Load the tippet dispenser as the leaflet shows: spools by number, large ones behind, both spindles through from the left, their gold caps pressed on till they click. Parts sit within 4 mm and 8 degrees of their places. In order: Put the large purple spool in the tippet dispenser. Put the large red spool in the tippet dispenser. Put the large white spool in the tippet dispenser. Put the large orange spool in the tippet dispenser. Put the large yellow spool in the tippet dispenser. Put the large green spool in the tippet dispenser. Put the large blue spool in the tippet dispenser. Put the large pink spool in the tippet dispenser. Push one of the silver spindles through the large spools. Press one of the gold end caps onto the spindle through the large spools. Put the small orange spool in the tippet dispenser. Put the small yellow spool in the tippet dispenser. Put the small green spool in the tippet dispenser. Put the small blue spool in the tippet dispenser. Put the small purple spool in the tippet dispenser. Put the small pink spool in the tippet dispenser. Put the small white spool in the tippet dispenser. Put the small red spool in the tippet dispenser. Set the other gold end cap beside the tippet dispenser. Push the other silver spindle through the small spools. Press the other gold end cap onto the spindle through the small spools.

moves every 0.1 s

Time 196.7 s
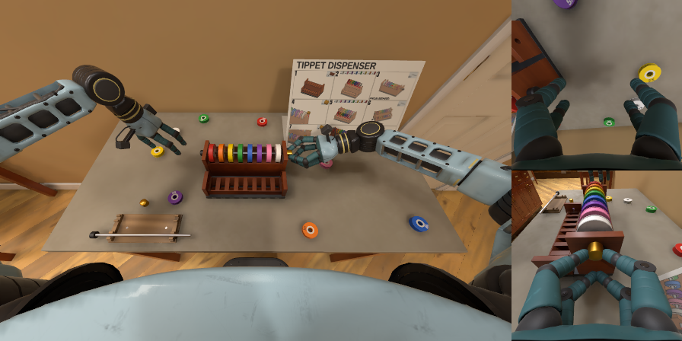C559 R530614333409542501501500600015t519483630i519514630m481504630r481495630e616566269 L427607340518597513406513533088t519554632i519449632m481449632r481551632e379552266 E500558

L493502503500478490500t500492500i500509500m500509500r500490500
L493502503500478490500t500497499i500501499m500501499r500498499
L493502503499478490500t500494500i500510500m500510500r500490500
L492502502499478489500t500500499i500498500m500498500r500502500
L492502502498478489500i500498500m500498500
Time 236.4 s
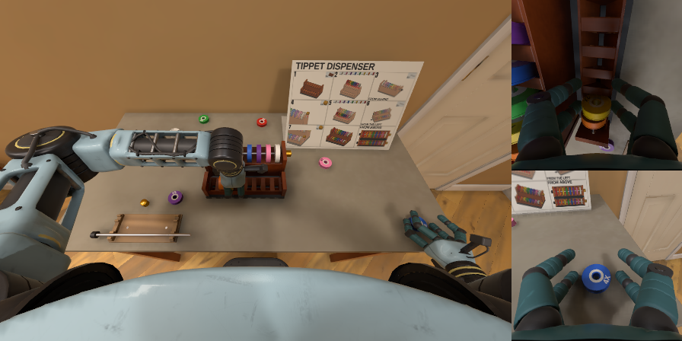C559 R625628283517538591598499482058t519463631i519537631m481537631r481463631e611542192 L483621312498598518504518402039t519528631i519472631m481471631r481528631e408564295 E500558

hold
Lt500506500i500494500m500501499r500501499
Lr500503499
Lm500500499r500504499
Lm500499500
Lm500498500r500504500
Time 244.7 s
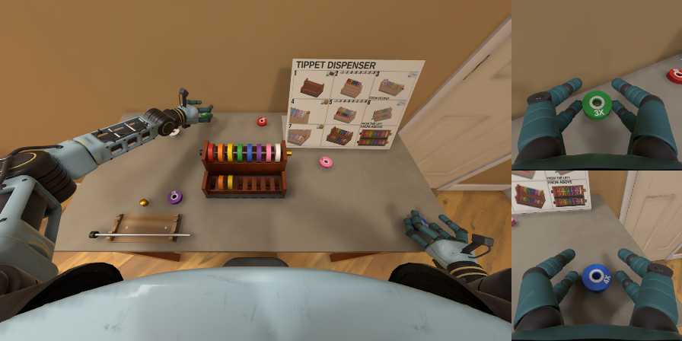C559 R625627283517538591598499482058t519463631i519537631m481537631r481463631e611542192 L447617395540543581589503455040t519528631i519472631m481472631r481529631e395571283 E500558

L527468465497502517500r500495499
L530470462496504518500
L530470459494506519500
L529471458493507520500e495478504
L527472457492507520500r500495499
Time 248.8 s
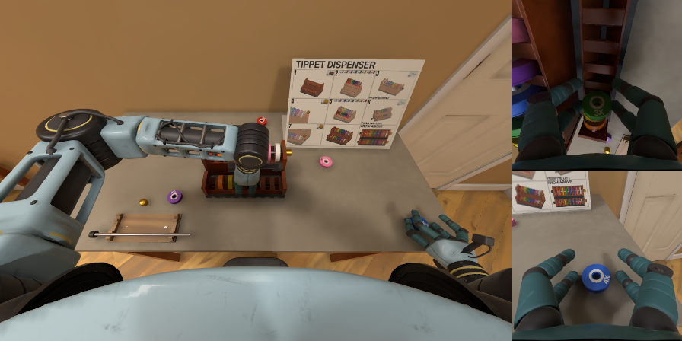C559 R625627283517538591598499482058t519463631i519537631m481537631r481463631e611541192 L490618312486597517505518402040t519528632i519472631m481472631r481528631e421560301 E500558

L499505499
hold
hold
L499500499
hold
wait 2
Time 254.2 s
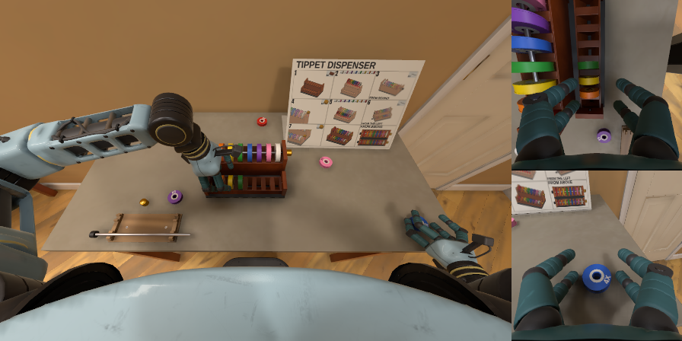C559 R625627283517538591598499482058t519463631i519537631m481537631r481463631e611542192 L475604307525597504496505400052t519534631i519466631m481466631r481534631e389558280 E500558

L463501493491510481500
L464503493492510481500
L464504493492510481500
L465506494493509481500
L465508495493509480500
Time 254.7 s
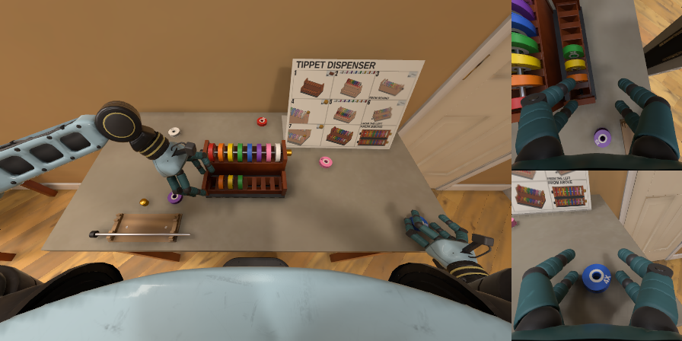C559 R625627283517538591598499482058t519463631i519537631m481537631r481463631e611542192 L460605304550586487482496402057t519537631i519464631m481463631r481537631e376557260 E500558

L466510496493509480500
L466512497493509480500
L466514499494509480500
L465516501495509479500
L465519503495508479500
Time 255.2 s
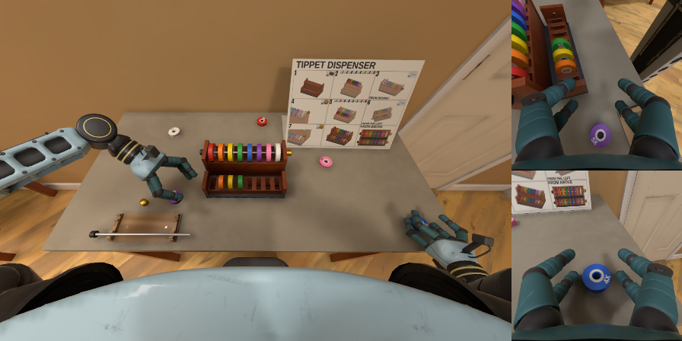C559 R625627283517538591598499482058t519463631i519537631m481537631r481463631e611542192 L446609303570566472468494406057t519537631i519464631m481463631r481537631e374557252 E500558

L465522504496508479500e505511511
L466527505496507480500
L468531506496507482500
L477533504497505488500
L488532502499503493500
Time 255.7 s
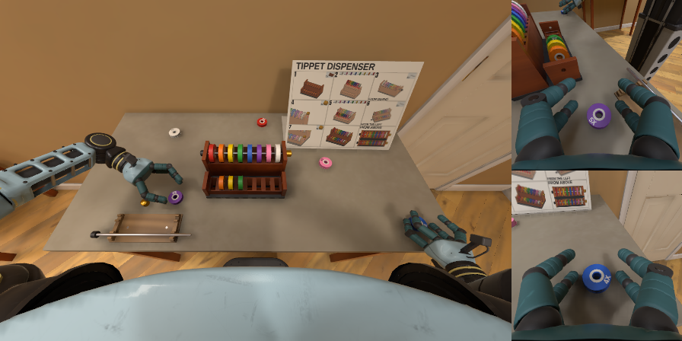C559 R625628283517538591598499482058t519463631i519537631m481537631r481463631e612542192 L433621305582542461458499409057t519537631i519463631m481463631r481537631e377565258 E500558

L496526500500501498500
L499518499
L500510499
hold
hold
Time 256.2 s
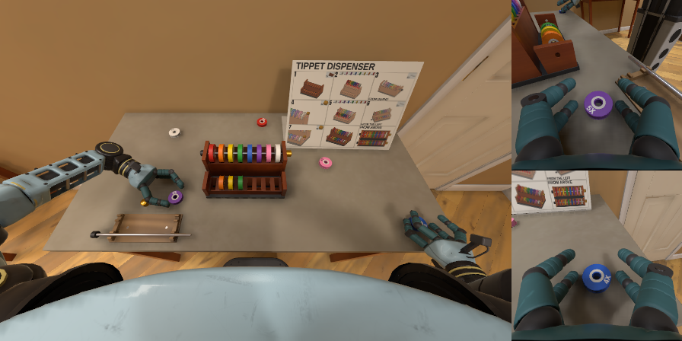C559 R625628283517538591598499482058t519463631i519537631m481537631r481463631e612542192 L432628305583540460457500410057t519537631i519464631m481463631r481537631e379569261 E500558

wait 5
L501499500
hold
hold
hold
R500502499
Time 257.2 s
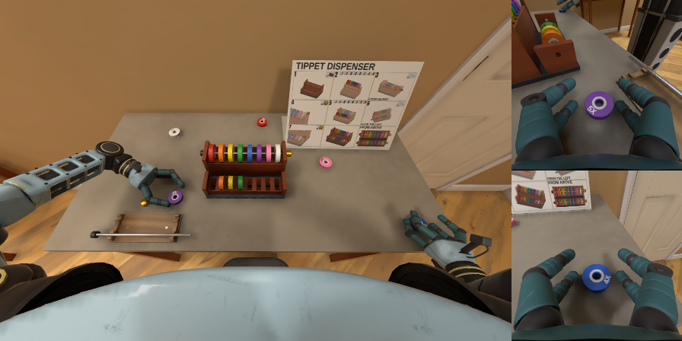C559 R625628283517538591598499482058t519463631i519537631m481537631r481463631e612542192 L432628306582541460457500410057t519537631i519464631m481463631r481537631e379569261 E500558

R500503499t500504500i500496500m500497500r500504500e503500504
R500504498t500507499i500490499m500490499r500510499e505499507
R500503498t500503500i500497500m500497500r500503500
Rt500509499i500487498m500487498r500513498e504498506
Rt500499500i500502500m500502500r500498500
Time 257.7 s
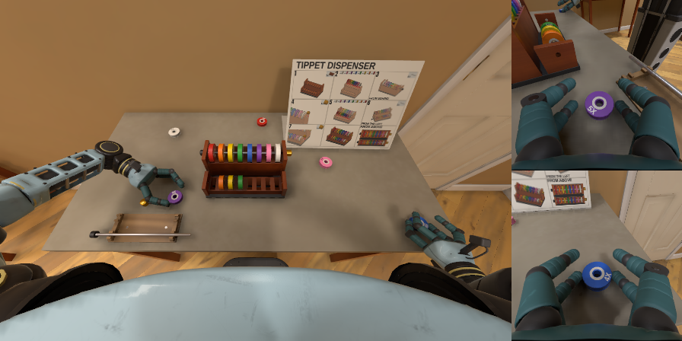C559 R625628283517538591598499482040t519471631i519528630m481529631r481471630e613542194 L432628306582541460457500410057t519537631i519464631m481463631r481537631e379569261 E500558

hold
Rt500497501i500505501m500503501r500497501 L500500499
hold
Rt500504500i500497500m500496500r500504500
Rt500507498i500489498m500489498r500511498
Rt500503500i500497500m500496500r500503500
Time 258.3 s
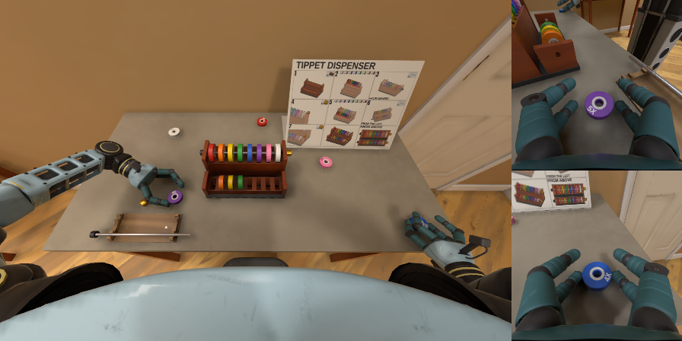C559 R625628283517538591598499482041t519471631i519529631m481529631r481471631e613541195 L432628305582540460457500410057t519537631i519464631m481463631r481537631e379569261 E500558

Rt500507499i500489498m500488498r500512498
Rt500499501i500502501m500499500r500501500
Ri500503501
Rm500499500
hold
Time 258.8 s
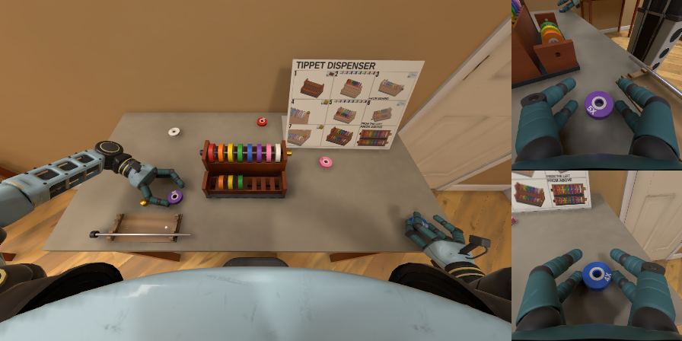C559 R625628283517538591598499482038t519473631i519527631m481530631r481471631e613541195 L432628305582540460457500410057t519537631i519464631m481463631r481537631e379569261 E500558

hold
R499494499m500497500r500502500e501492503
R499487499e502484507
R499483500e502478509
R500483500r500503500e501479509
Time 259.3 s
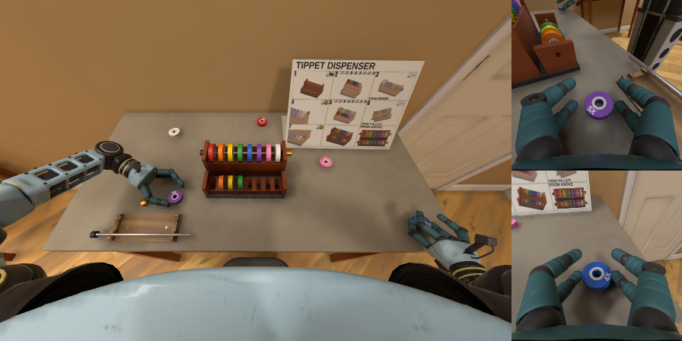C559 R625625283517538591598499482039t519472631i519528631m481529631r481471631e614537196 L432628305582540460457500410057t519537631i519464631m481463631r481537631e379569261 E500558

R500488500m500497499 Le500498502
hold
Rm500496499
Rr500504500
hold
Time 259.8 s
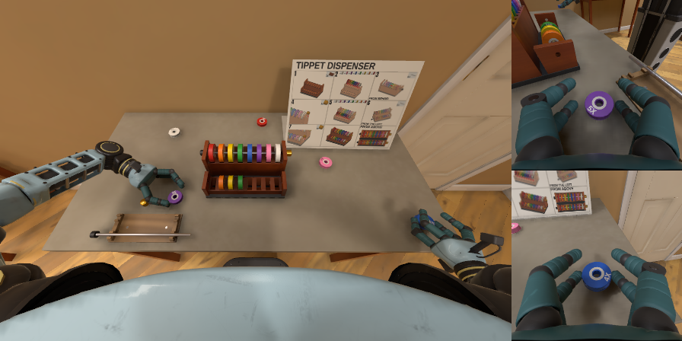C559 R625623283517538591598499482039t519472631i519528631m481529631r481471632e614534198 L432628305582540460457500410057t519537631i519464631m481463631r481537631e379568261 E500558

hold
R500499499r500504499e497503494
Rr500505499e490509483
Re483516473
Rr500505499e478522468
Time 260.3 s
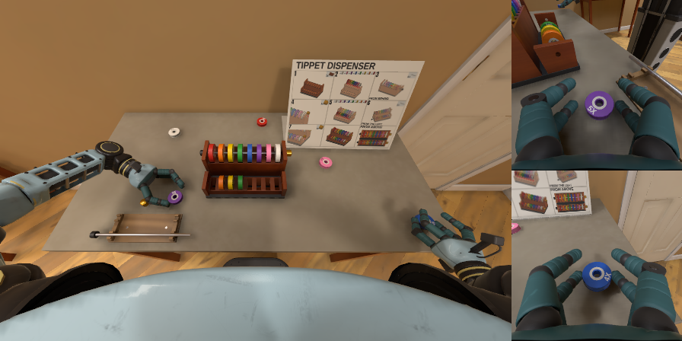C559 R625622283517538591598499482039t519472631i519528631m481529631r481471632e611536194 L432628305582541460457500410057t519537631i519464631m481463631r481537631e379568261 E500558

Rm500495500e477524470
R500498505499500501500e481522476
R501495515497500501500
R501493522496499501500m500495499
R500494522495499501500r500505499
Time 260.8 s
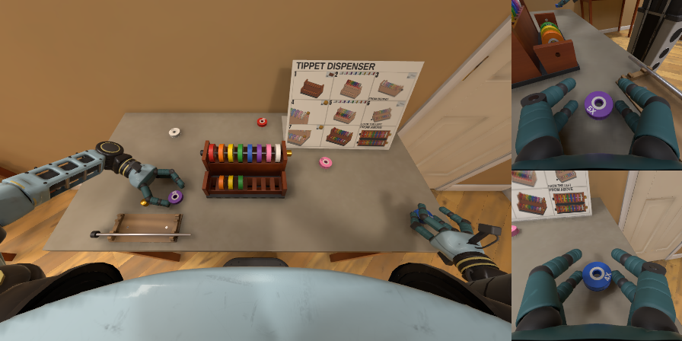C559 R625621288516541590598499483039t519472631i519528631m481529632r481471631e605545185 L432628306582540460457500410057t519537631i519464631m481463631r481537631e379568261 E500558

R499496520495499502500r500505498
R495496518496498502500m500495499e491528493
R495497517496497502500
R498497516496499501500m500494499e489536493
R499497519494500501500m500494498r500505499
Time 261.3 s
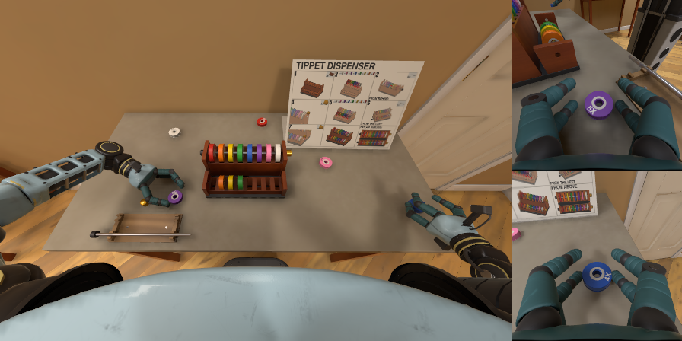C559 R623620296512547588599501486039t519472631i519528631m481529631r481472630e602555183 L432628305582541460457500410057t519537631i519464631m481463631r481537631e379568261 E500558

R497495529490500502500e510526513
R491491541486499503500e527516529
R483487548483498505500
R477484547481498507500m500494499
R472482541480500509500r500506500
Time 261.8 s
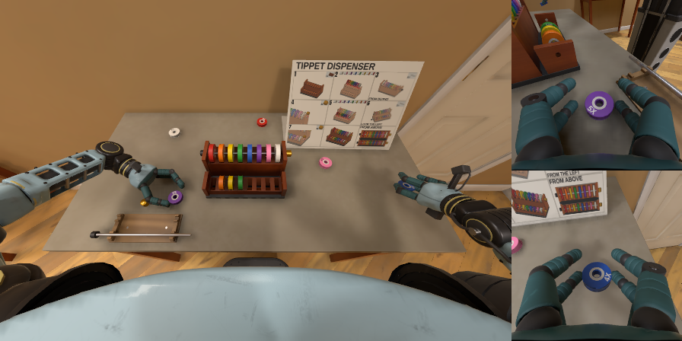C559 R618617312507565576599505487039t519472631i519528631m481528631r481472631e611563194 L432628305582540460457500410057t519537631i519464631m481463631r481537631e379568261 E500558

R468481534480501510500
R465479527481503511500e529493554
R463479521481504512500
R461478516482506512500
R460479512482507512500
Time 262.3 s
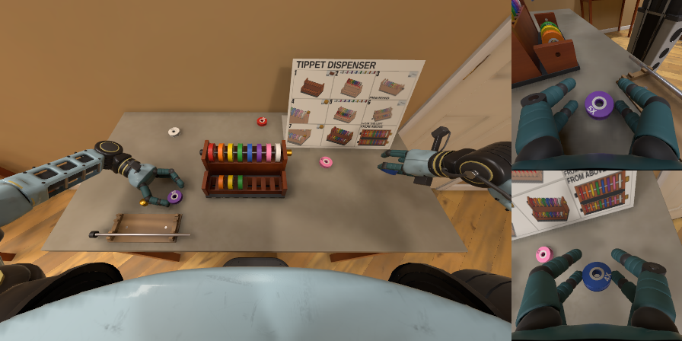C559 R603608322498584555596516478039t519472631i519528631m481528631r481472631e624558216 L432627305582541460457500410057t519537631i519464631m481463631r481537631e379568260 E500558

R459481508482508511500m500493499
R459482504482509511500
R458482501482510511500
R457481498483511510500m500494500
R456481496484513510500
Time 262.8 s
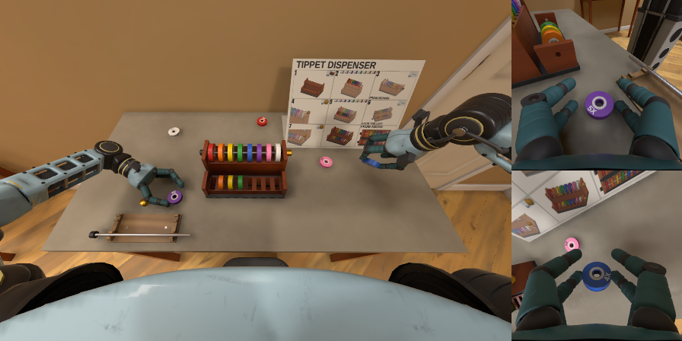C559 R585601323491594533589522460039t519472631i519528631m481528631r481472631e627552236 L432627305582541460457500410057t519537631i519464631m481463631r481537631e379568260 E500558

R454482495485514509500
R452484493486516508500e494479540
R449486491488517508500
R447489489491519507500
R445491488494520506500m500493498r500506498
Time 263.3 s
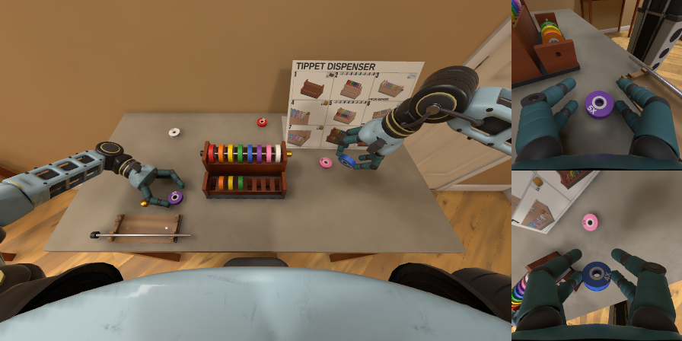C559 R565596320487597519573522436039t519472631i519528631m481528632r481472631e625545252 L432629305582540460457500410057t519537631i519464631m481463631r481537631e379568260 E500558

R445493487496520505500e486481535
R444494488497521505500
R444496488497521505500r500507499
R443498487497521505500m500494499r500507499
R443500487497520505500e470481541
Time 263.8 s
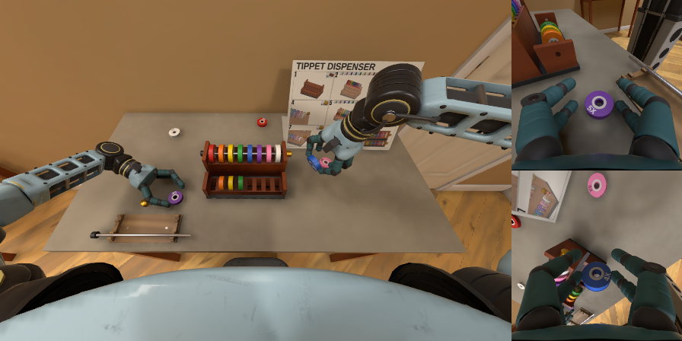C559 R541594315487597518549522416039t519472631i519528631m481528631r481471631e617537268 L432629305582540460457500410057t519537631i519464631m481463631r481537631e379568260 E500558

R443503487497519505500
R444507488498519505500
R444510490498518505500
R445514492498517504500r500507499
R446518494498516504500m500494498e451495536
